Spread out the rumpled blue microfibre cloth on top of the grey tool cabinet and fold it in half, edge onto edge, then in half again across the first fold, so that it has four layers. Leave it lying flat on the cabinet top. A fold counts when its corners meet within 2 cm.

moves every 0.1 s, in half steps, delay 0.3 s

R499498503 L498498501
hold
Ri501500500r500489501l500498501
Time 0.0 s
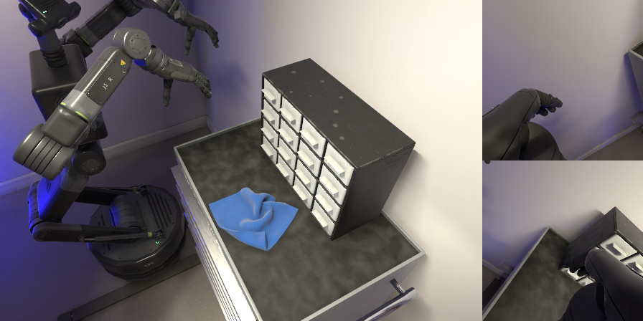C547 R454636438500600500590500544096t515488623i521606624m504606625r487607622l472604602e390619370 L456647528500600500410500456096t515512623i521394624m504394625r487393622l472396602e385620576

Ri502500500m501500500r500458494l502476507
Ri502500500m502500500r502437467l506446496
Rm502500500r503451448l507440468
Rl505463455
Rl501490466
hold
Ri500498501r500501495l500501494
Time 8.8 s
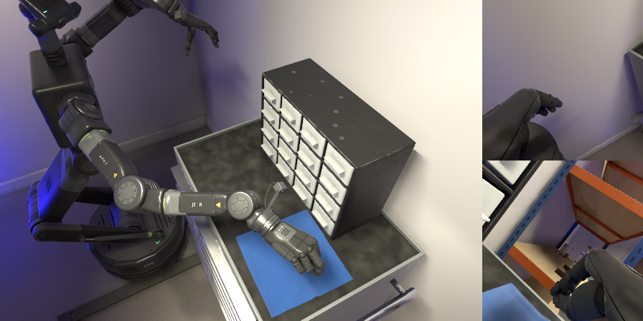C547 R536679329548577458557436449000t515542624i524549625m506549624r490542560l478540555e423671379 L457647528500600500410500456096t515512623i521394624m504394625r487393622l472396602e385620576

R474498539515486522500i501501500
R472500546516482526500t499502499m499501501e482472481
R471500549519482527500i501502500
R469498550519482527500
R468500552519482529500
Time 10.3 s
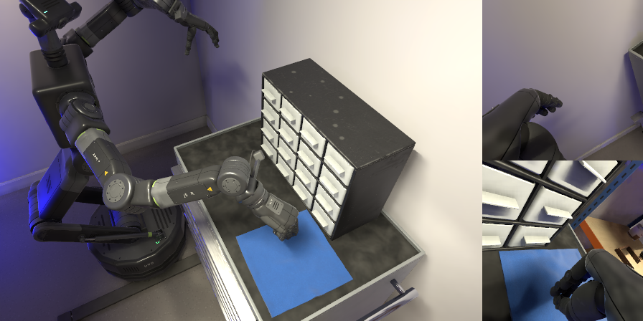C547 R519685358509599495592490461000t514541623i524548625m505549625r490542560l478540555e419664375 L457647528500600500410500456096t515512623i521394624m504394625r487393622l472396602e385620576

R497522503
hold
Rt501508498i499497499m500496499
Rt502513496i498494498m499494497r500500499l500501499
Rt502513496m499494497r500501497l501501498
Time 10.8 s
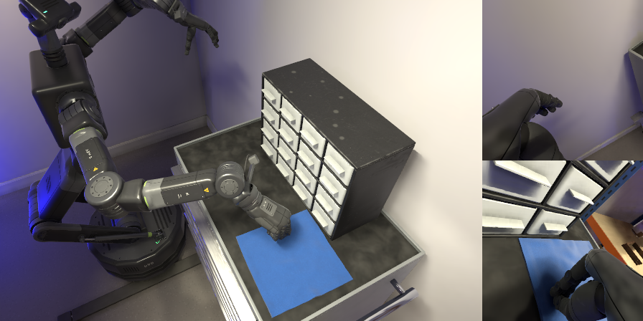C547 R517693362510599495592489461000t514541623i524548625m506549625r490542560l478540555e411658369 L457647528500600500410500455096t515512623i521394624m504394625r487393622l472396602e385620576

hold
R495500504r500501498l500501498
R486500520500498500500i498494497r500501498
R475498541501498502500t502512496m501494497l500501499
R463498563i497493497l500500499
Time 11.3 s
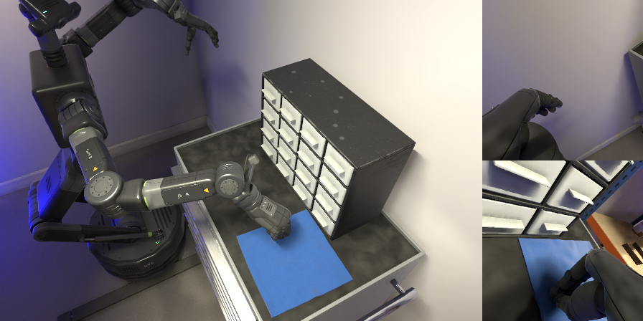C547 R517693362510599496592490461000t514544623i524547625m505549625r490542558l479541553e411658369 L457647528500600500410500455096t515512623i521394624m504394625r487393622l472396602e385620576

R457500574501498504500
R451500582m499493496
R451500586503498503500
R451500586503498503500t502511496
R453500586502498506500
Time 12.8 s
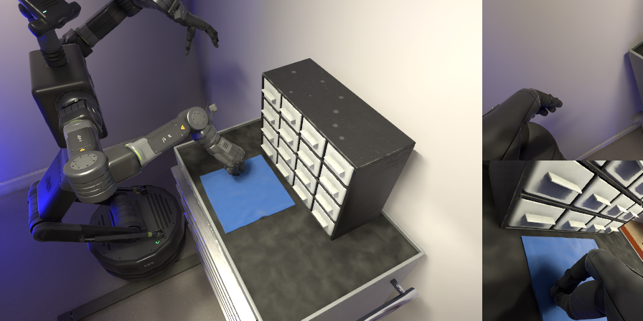C547 R485693419503600498594497466000t514544623i524548625m506549625r490543556l478542551e407639369 L456647528500600500410500456096t515512623i521394624m504394625r487393622l472396602e385620576

R465500573503498503500
R471500560
R477500547503498503500
R483498534
R489488521
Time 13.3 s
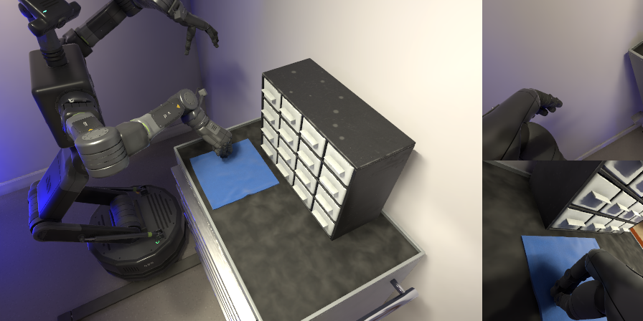C547 R475693438501600499594499467000t514544623i524548625m506549625r490543556l478542551e415628377 L456647528500600500410500456096t515512623i521394624m504394625r487393622l472396602e385620576

R497478510
R509470495503506497500
R518466480504514492500
R525464469505522490500
R533460462507528489500
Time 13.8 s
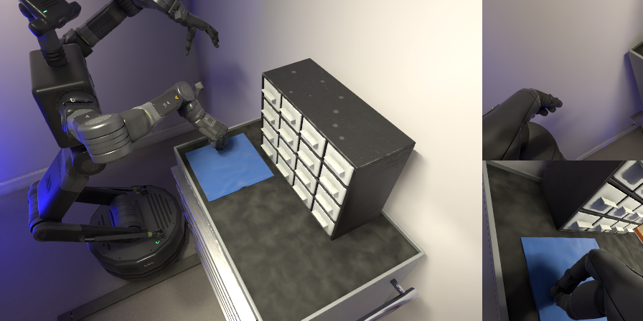C547 R472691444500600500595500467000t514544623i524548625m506549625r490543556l478542551e418622382 L457647528500600500410500456096t515512623i521394624m504394625r487393622l472396602e385620576

R539460456508530488500t502510496i498496498m500495497
R541462455508530488500
R538472458508528486500t501504498i500502500m500499498r499499502l500499501
R533480462506526487500t501491500i501510501m500509499r500496504l501497503
R531488463507528489500t501481501i501516501m500514500r500498508l501498507
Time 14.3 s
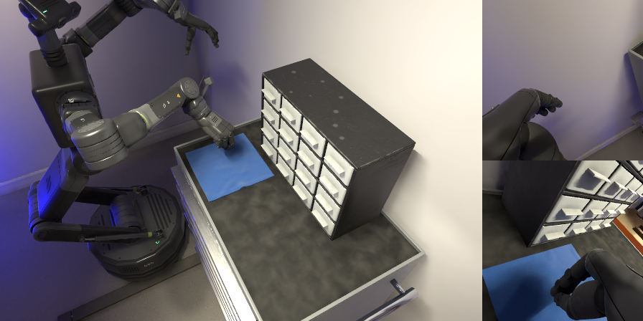C547 R482682434510599506584495446000t515545623i523550625m506550625r490543556l478542551e414624379 L457647528500600500410500456096t515512623i521394624m504394625r487393622l472396602e385620576

R531492463508530488500t500480502i502516501m500515501r500499505l501499504
R536496459508532486500t499488501i500510499r500500503l500500503
R539496456508532486500i499504499m500505500r500500502l500500502
R539498456508532486500t500499500r500500502
R534498460508528486500r500500502l501500502
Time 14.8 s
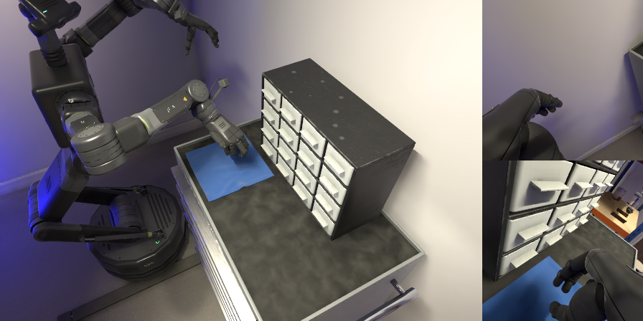C547 R491679425520597509569492428024t515527624i525566626m506565625r490540563l479539557e414625378 L457647528500600500410500456096t515512623i521394624m504394625r487393622l472396602e385620576

R529498468507524489500
R523496475504518492500l500500501
R512496487502510495500
R502496495
hold
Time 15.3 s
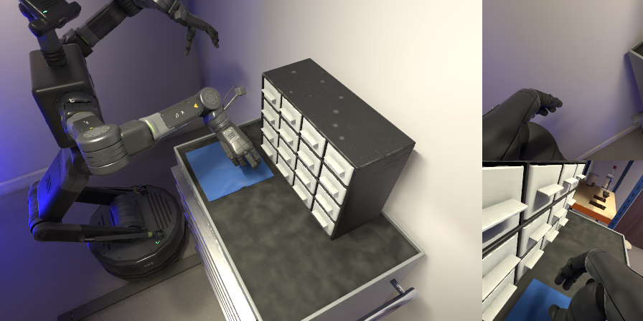C547 R501679415533594509547492412028t515525624i524568625m506569625r490540566l479539559e416626379 L457647528500600500410500456096t515512623i521394624m504394625r487393622l472396602e385620576

hold
hold
R500514496500502500500
R503528490
R503536486498504501500
R501536487
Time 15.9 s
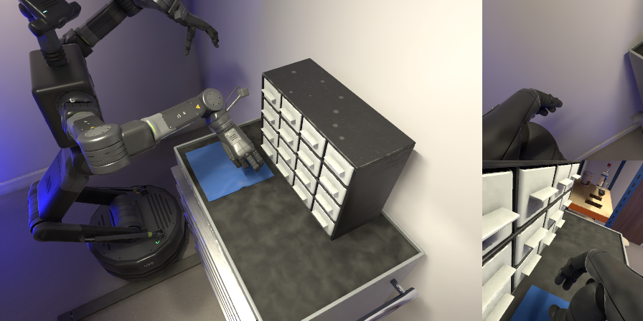C547 R502679414534594509546492412029t515525624i524568625m506569625r490540566l478539560e416627379 L457647528500600500410500456096t515512623i521394624m504394625r487393622l472396602e385620576

R499538492
R494542496
R494536500
R496528501
R498514501
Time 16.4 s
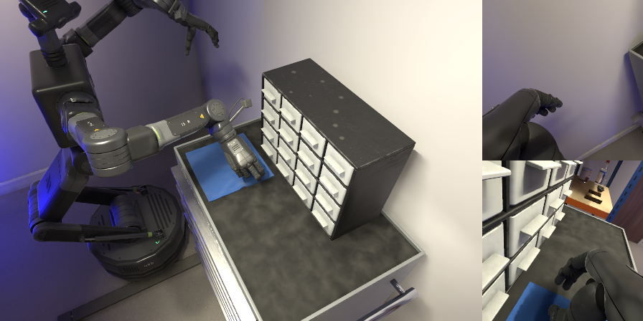C547 R503688411534594507544491411028t515525624i524568625m506569625r490540566l478539560e418629379 L457647528500600500410500456096t515512623i521394624m504394625r487393622l472396602e385620576

R496510501t500501500i500497500m500497500
R498508501500500500500t499502501i500495500m500495500
R497508503i500495500m500495500
R498508505t499502501i500495500m500495500
R496508506t499503500i500495500m500495500
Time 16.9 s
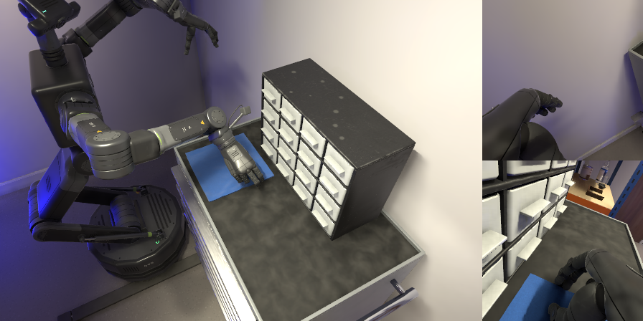C547 R503693411534594508544491411026t516527624i524568625m507568625r490540566l478539560e419631379 L456647528500600500410500456096t515512623i521394624m504394625r487393622l472396602e385620576

R496508506t499503500i500495500m500495500
R496508506t499503500i500494500m500495500
R496508506t499503500i500494500m500495500
R496508506t499503500i500494500m499495500
R495508508t499504500i500494499m499495500
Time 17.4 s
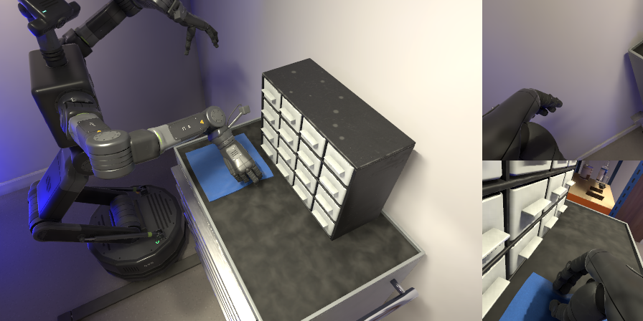C547 R502693412535593508544491411013t516532624i524560626m507561625r490540566l478539560e419631379 L456647528500600500410500456096t515512623i521394624m504394625r487393622l472396602e385620576

R495508508t499504500i500494499m499495500
R495508508t499504500i500495499m500495500
R495508508t499505500i499495499m500494500
Rt499506500
R496506506t499507500m500493500
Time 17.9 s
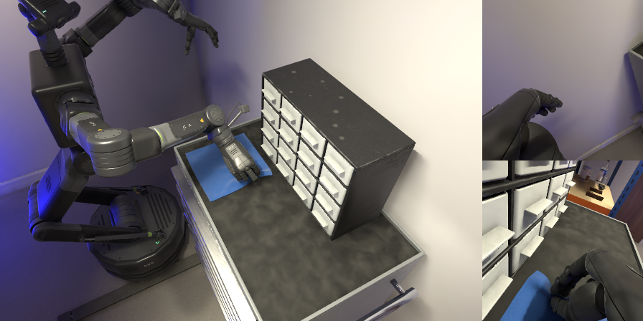C547 R502693413535593507544490411003t516536624i524552626m506557626r490540566l478539560e419630380 L456647528500600500410500456096t515512623i521394624m504394625r487393622l472396602e385620576

R494486507t500503499m499493499
R492464512m499492499
R491444516499500498500t501510497i498496498m499495497
R487434522495500498500t501517495i498494498m499494496r500500498l501500498
R480436531490500495500t502522493i497492497m499492495r500500497
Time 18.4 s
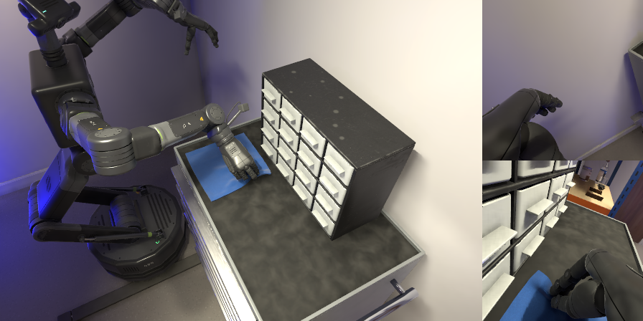C547 R501692414534594507544491411000t515537626i525550626m507553627r490540566l478539560e419629380 L456647528500600500410500456096t515512623i521394624m504394625r487393622l472396602e385620576

R477440541487500494500r500500497l501500497
R473452548486500492500r500500497
R474460550485500493500r500500497l501500497
R475472548487500494500r500500497
R477478541490500497500r500500497l500500498
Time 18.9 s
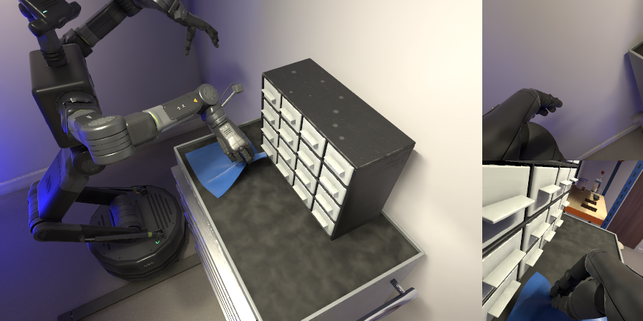C547 R498678420537593502544485411000t514538625i524549625m506552627r490540563l479539557e419622383 L456647528500600500410500456096t515512623i521394624m504394625r487393622l472396602e385620576

R486488525495500498500r500501497l500500498
R493492509l500501498
Rr500501498l500501498
hold
Rr499501499l500501499
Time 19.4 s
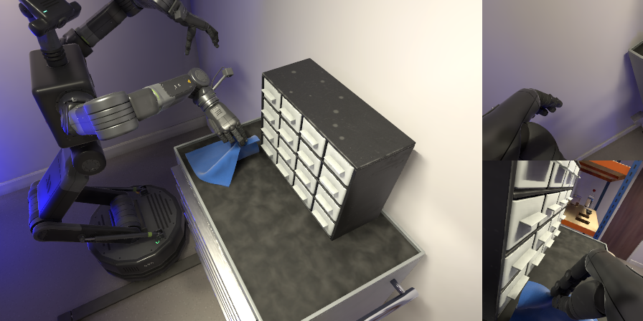C547 R493672430541591493543474413000t514538625i524549625m506553627r490540559l479539554e421613392 L457647528500600500410500456096t515512623i521394624m504394625r487393622l472396602e385620576

hold
Rr499501499l500501499
R489506517497500499500r500502499l500501499
R478518538492500496500
R470528556487500494500
R470534562484500491500
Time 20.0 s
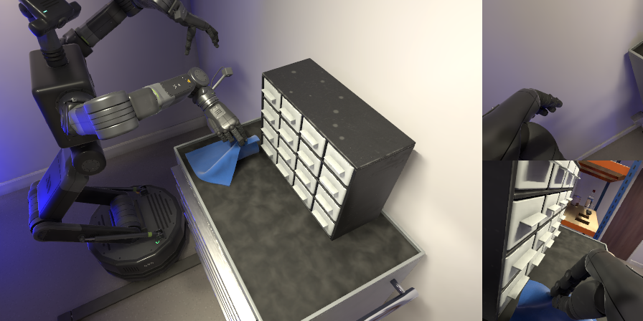C547 R493672430541591493543474413000t514538625i524549625m506553627r490542556l478541551e421613392 L457647528500600500410500456096t515512623i521394624m504394625r487393622l472396602e385620576

R470542558482500492500e549500580
R474550550482500492500e554522570
R478550538485500495500e548530559
R484544525490500495500
R490526514t502516495i499495498m500494496r500499501l500500501
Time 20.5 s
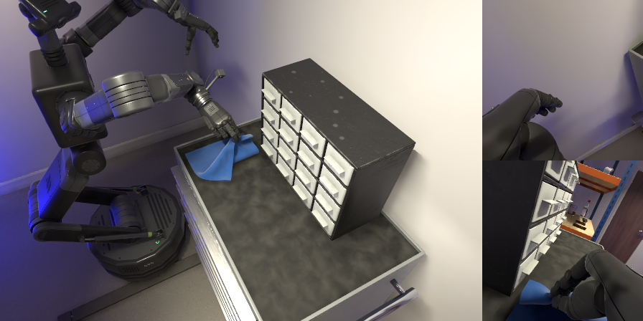C547 R487679442546587483541462417000t514539625i524549625m506553627r490543556l478542551e430610408 L457647528500600500410500456096t515512623i521394624m504394625r487393622l472396602e385620576

R494512507t502503497i500505500m500503497r500498504l501499503
Rt501490499i500515501m500513498r500498508l501498507
Rt501487499i500519500m500514499r500498508l500498505
Rt500486500i500516499m500512501l500499502
Rt500493500m500505500r500500502l500500502
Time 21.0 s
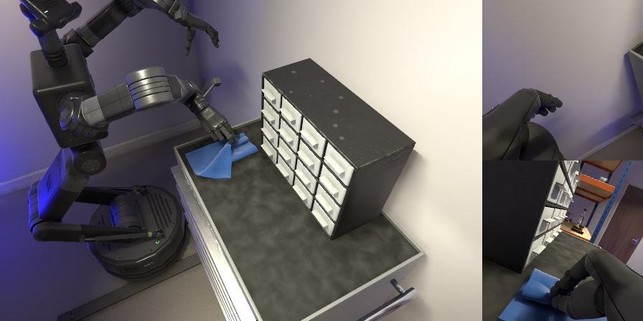C547 R484689447549584477539455420000t514539625i524549625m506554626r490542557l478541552e437614418 L457647528500600500410500456096t515512623i521394624m504394625r487393622l472396602e385620576

Rt500498500i500503500m500501500r500500501
Rr500500501
Rl501500501
hold
Rl500500501
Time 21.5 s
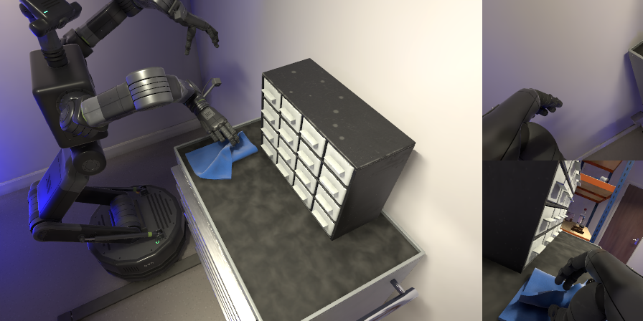C547 R484689447549584477539455420029t515525624i524569626m506569625r490540566l478540558e437615418 L457647528500600500410500456096t515512623i521394624m504394625r487393622l472396602e385620576

R498496501
R493484511
R484466527
R482450532
R484440525i500499500
R489446504499496503500
R490458485500492504500
